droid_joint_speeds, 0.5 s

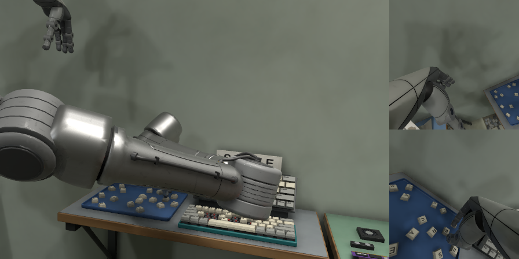R joints 33 69 -37 120 41 -77 65, 625 -384 39, 0 0 -100, 98 -21 0, 10, tips 15 32 134, 16 69 135, 7 47 80, -11 43 71. L joints 120 35 -64 73 -97 99 -116, 583 -68 442, 0 0 -100, -100 0 0, 104, tips 9 10 133, 25 -112 135, 6 -113 135, -11 -113 131. Torso joints 667. Base. Camera -398 -495 407, 98 4 -17, 5 -100 6

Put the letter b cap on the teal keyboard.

[-0.03, -0.06, -0.04, -0.03, -0.09, 0.01, 0.03, 0.90, 0.000, 0.000, 0.000, 0.000, 0.000, 0.000, 0.000, 0.000, 0.000, 0.000, 0.000, 0.000, 0.00, 0.00, 0.00, 0.00, 0.00, 0.00, 0.00, 0.00, 0.000, 0.000, 0.000, 0.000, 0.000, 0.000, 0.000, 0.000, 0.000, 0.000, 0.000, 0.000, 0.000, 0.000, 0.000, 0.000]
